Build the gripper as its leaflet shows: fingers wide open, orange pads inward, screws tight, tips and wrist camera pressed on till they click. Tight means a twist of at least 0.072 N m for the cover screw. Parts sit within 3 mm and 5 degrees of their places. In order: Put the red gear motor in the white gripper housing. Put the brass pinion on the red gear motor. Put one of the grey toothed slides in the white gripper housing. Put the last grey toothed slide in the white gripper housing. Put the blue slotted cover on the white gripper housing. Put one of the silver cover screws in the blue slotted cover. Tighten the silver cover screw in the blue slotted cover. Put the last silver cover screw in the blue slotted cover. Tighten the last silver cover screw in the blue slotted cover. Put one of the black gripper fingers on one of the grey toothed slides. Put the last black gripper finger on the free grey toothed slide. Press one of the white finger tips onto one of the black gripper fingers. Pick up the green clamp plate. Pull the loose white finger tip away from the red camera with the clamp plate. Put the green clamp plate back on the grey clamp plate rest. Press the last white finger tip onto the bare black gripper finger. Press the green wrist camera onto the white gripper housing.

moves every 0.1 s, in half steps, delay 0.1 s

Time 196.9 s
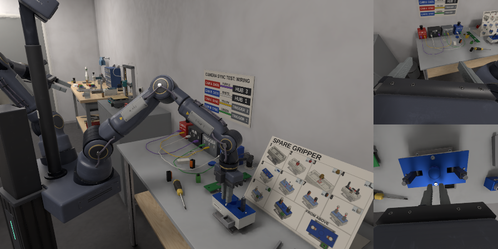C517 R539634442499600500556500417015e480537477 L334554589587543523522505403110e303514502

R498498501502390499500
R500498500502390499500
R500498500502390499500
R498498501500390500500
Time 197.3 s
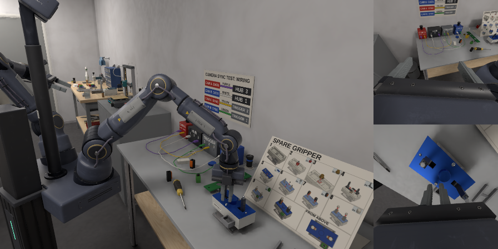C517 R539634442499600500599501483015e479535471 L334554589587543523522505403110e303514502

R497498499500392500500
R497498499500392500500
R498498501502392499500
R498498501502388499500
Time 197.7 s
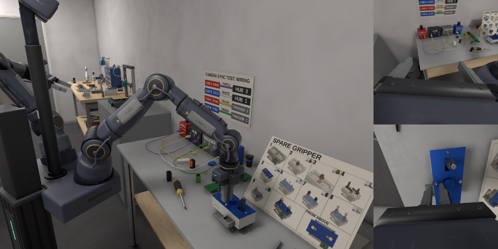C517 R539634442499600500581501558015e477533466 L334554589587543523522505403110e303514502

R498498501500392500500
R498498501499390498500
R498498501500390500500
R497498499500390500500
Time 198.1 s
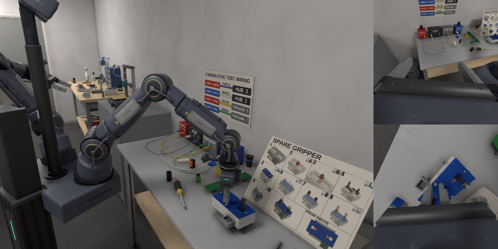C517 R539634442500600500516500599015e476532461 L334554589587543523522505403110e303514502

R499498498502390499500
R498498501502390499500
R498498501500392500500
R498510501500406500500
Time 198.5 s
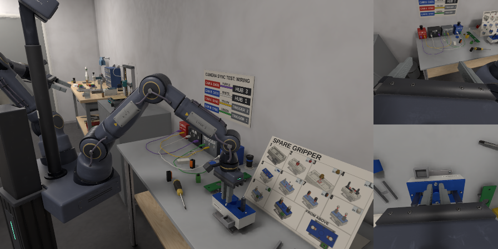C517 R539634442500600501440499580015e475532456 L334554589587543523522506403110e303514502

R498530501500434500500
R498534501500462500500
R498518501499484498500
hold
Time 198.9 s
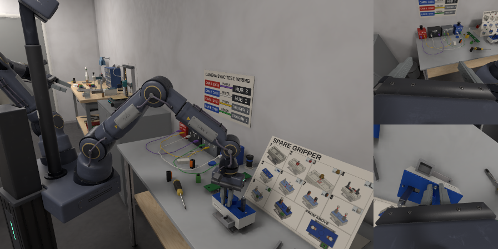C517 R539639442499600500412499548015e476535453 L334554589587544523522506403110e303514502

hold
hold
R498498501500502500485
hold
hold
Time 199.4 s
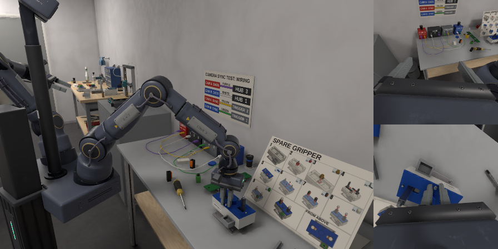C517 R539639442500600500412500548015e476534453 L334554589587543523523506403110e303514502

hold
hold
hold
R498500501501522502500
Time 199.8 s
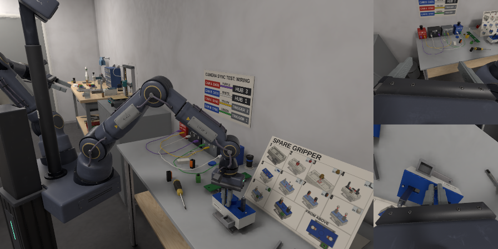C517 R539639442500600500412500548008e476534453 L335554589587544523522506403110e303514502

R498500501501564502500
R498500501500594500500
R498500501500604500500
R498500501500608500500
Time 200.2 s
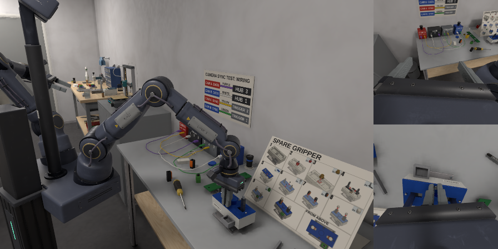C517 R539639442500600500437499577008e477535455 L334554589587543523523506403110e303514502

R498500501498606501500
R498500501498606501500
R498500501500606500500
R497500499500608500500
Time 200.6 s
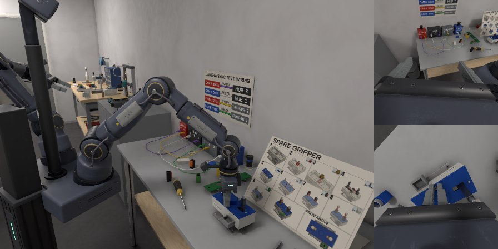C517 R539639442500600500509500600008e478535460 L334554589587543523523506403110e303514502

R497500499500606500500
R497500499500606500500
R497500499500606500500
R497500499498606501500
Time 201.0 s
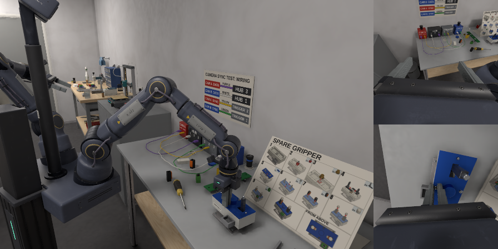C517 R539639442500600500577500564008e479535465 L334554589587544523523506403110e303514502

R497500499499604503500
R497500499501606502500
R497500499500606500500
R497500499498608501500
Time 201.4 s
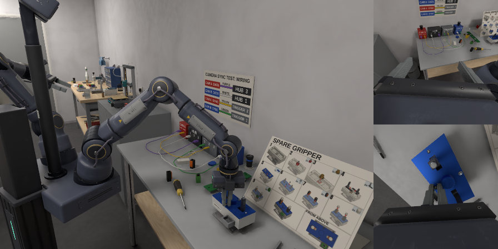C517 R539639442500600501600501492008e481537471 L334554589587544523523506403110e303514502

R497500499498606501500
R496500500498606501500
R496500500500608500500
R496500500500606500500
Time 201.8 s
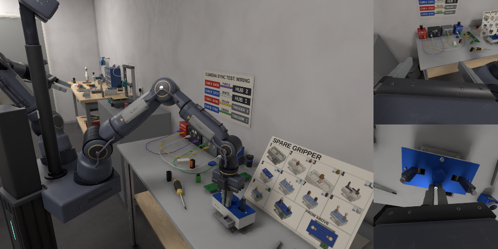C517 R539639442500600500565500424008e482539477 L334554589587544523523506403110e303514502

R496500500499606503500
R496500500499584503500
R496500500500542500500
R496500500500512500500
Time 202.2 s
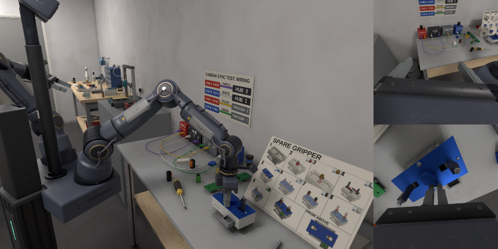C517 R539639442500600500499500400008e484542482 L335554589587544523523506403110e303514502

hold
hold
R496500500500498500515
R496500500500498500507
hold
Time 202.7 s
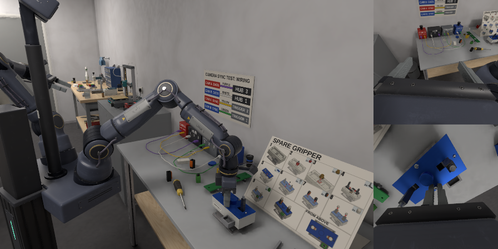C517 R539639442500600500493500400008e484542482 L334554589587544523523505403110e303514502

hold
R498486501500490500500
R500468500500476500500
R500464500500450500500
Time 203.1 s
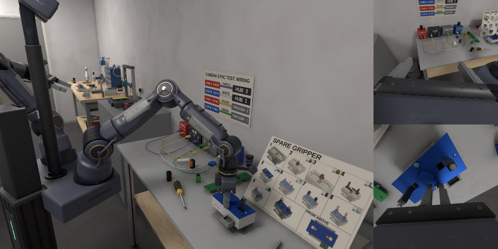C517 R538639442500600500496500400015e483542482 L334554589587544523522505403110e303514502

R498480501500420500500
R497494499500400500500
R497498499500390500500
R498498501500388500500
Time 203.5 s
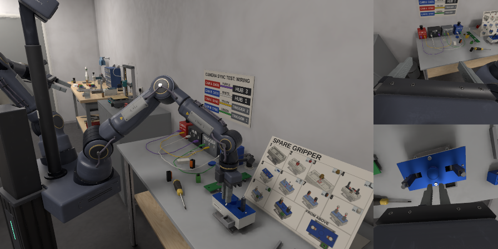C517 R539634442500600500546500411015e481537478 L334554589587543523522505403110e303514502

R498498501500390500500
R499498498502390499500
R500498500502388499500
R498498501500392500500
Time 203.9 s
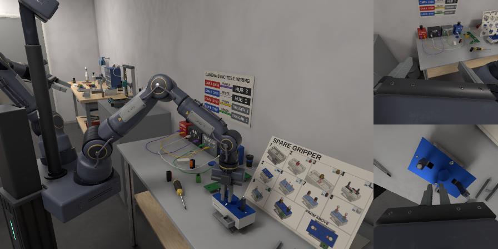C517 R539634442500600500596500473015e479535472 L334554589587543523522505403110e303514502

R498498501500390500500
R497498499500390500500
R499498498502390499500
R498498501502392499500
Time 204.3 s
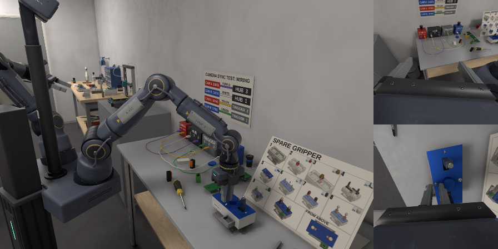C517 R539634442499600500586500550015e478533466 L334554589587543523522505403110e303514502

R498498501500390500500
R498498501500388500500
R498498501500392500500
R498498501502390499500
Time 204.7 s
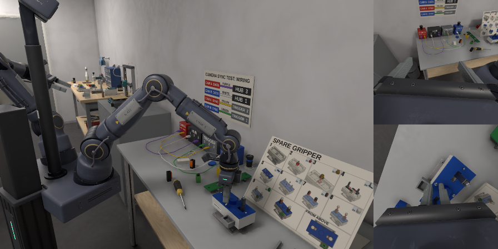C517 R539634442499600500525500597015e476533461 L334554589587543523522505403110e303514502

R498498501502390499500
R497498499499390498500
R498498501499388498500
R498510501500406500500
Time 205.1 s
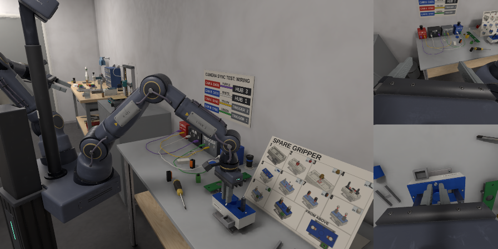C517 R539634442500600500447500585015e475532457 L334554589587543523522506403110e303514502

R498530501500434500500
R498534501500464500500
R498516501500486500500
hold
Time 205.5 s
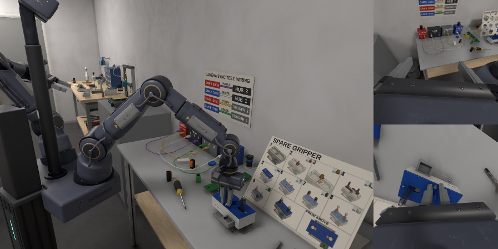C517 R538639442499600500412500548015e476534454 L334554589587543523522506403110e303514502

R498498501
R498498501500500500485
hold
hold
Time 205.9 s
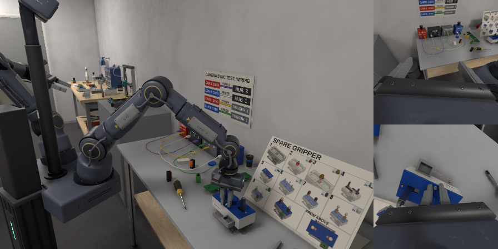C517 R539639442499600500411499546015e476535454 L334554589587543523523506403110e303514502

hold
hold
hold
R498500501500508500500
R498500501500544500500
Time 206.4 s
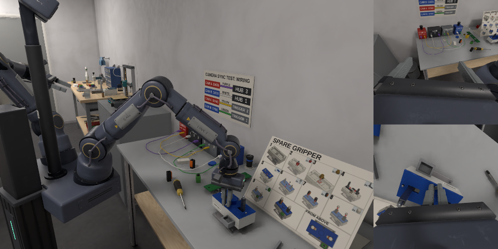C517 R539639442500600500411500546008e476535454 L334554589587544523523506403110e303514502

R498500501500582500500
R498500501500602500500
R498500501500606500500
R498500501500608500500
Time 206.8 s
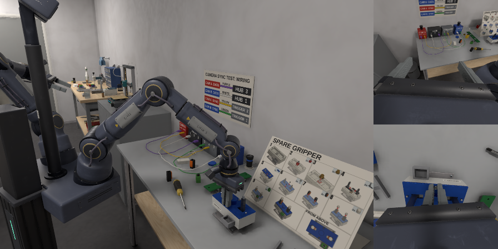C517 R539639442500600500444500583008e477535456 L334554589587543523523506403110e303514502

R498500501500608500500
R498500501500606500500
R498500501500606500500
R497500499500608500500
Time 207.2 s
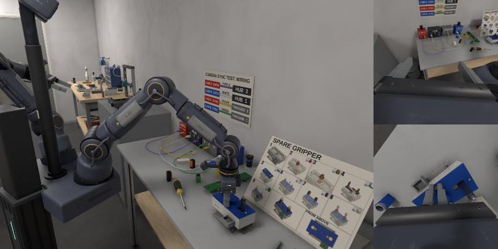C517 R539639442500600500518500598008e478535461 L334554589587543523523506403110e303514502

R497500499500606500500
R497500499501608502500
R497498499499606503500
R497498499498606501500
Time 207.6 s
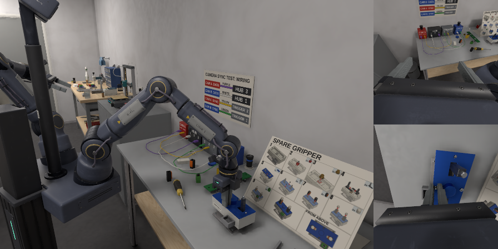C517 R539639442500600501582500557008e480536466 L334554589587544523523506403110e303514502

R497498499498606501500
R497498499500608500500
R497498499500604500500
R497498499498608501500
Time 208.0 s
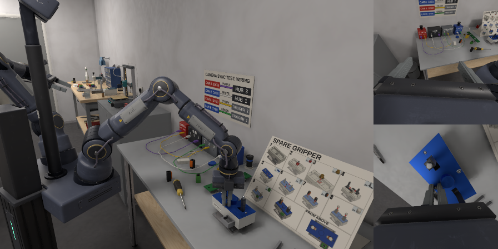C517 R539639442500600501599500483008e481537472 L334554589587544523523506403110e303514502

R496498500498606501500
R496498500500606500500
R496498500500606500500
R496498500499608503500e511522534
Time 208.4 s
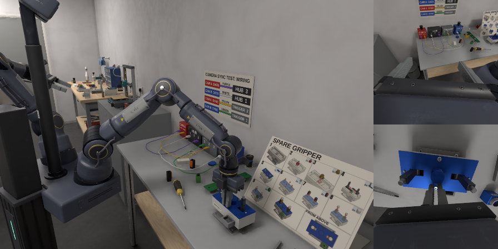C517 R539639442500600500559500419008e482539478 L335554589587544523523506403110e303514502

R496498500499598503500
R496498500500562500500
R496498500500524500500
hold
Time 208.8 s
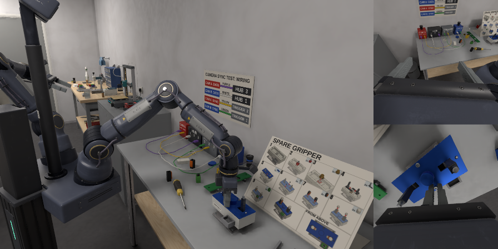C517 R539640442500600500497500400008e484543483 L335554589587544523523506403110e303515502

hold
R496498500500500500514
R496498500500500500507
hold
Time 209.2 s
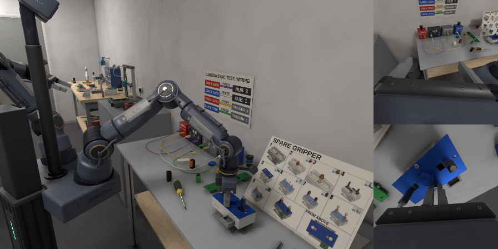C517 R539640442500600500494500400008e484543483 L335554589587544523523506403110e303515502

hold
hold
hold
R500496500500496500500
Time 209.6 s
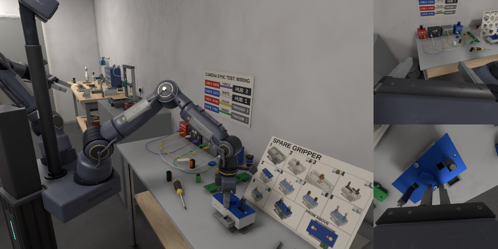C517 R538639442500600500494500400015e484543483 L334554589587544523522505403110e303515502

R498478501500484500500
R498462501500466500500
R497470499500434500500
R497488499500406500500
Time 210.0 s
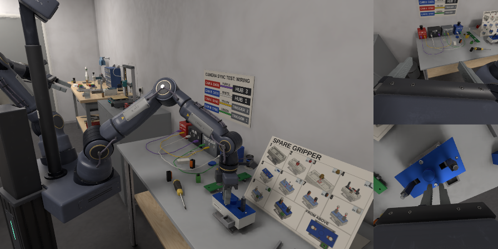C517 R539635442500600500513500401015e482540482 L334554589587544523523505403110e303514502

R498498501500394500500
R500498500500390500500
R500498500502390499500
R497498499502394499500
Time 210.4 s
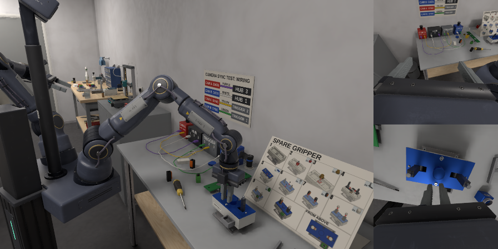C517 R539634442499600500578500438015e480537477 L334554589587543523522505403110e303515502

R497498499500390500500
R498498501500390500500
R498498501500392500500
R498498501502390499500
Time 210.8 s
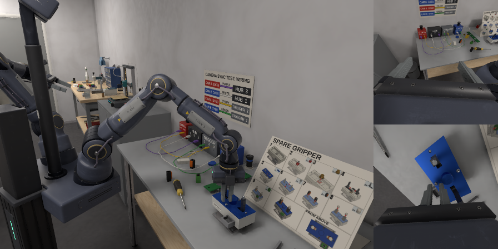C517 R539634442499600500599501513015e479535471 L334554589587543523522505403110e303515502

R498498501502392499500
R499498498502388499500
R498500501500392500500
R498498501500392500500
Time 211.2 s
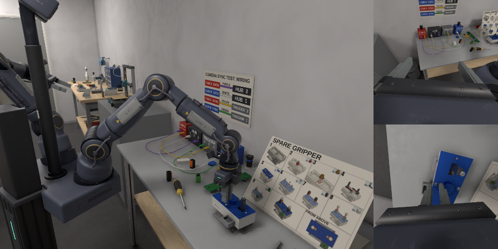C517 R539634442499600501560500580015e477533465 L334554589587543523522505403110e303514502

R498498501500390500500
R498498501502388499500
R498498501502390499500
R497498499499392498500
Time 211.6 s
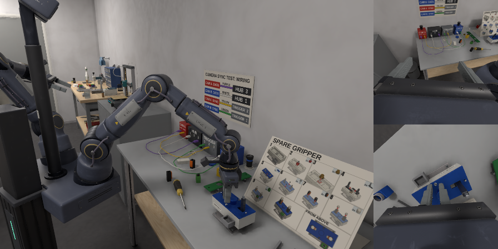C517 R539634442499600501485499599015e476533460 L334554589587543523522505403110e303515502

R498498501499390498500
R498502501500394500500
R500516500500418500500
R498530501500448500500
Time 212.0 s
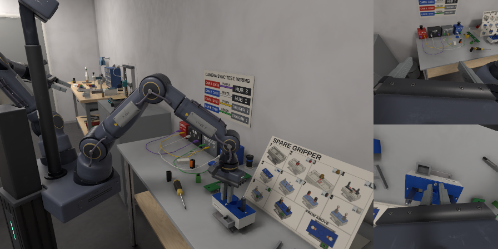C517 R539635442500600500421500561015e475532456 L334554589587543523522506403110e303514502

R498524501500474500500
hold
hold
hold
R498500501
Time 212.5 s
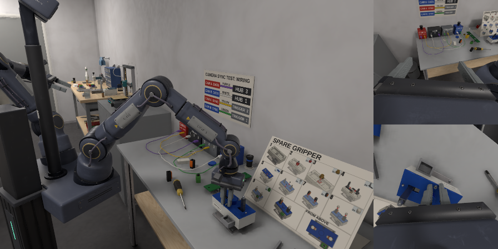C517 R539639442499600500411500546015e476534454 L334554589587543523523506403110e303514502

hold
R498502501
R497502499
R497502499
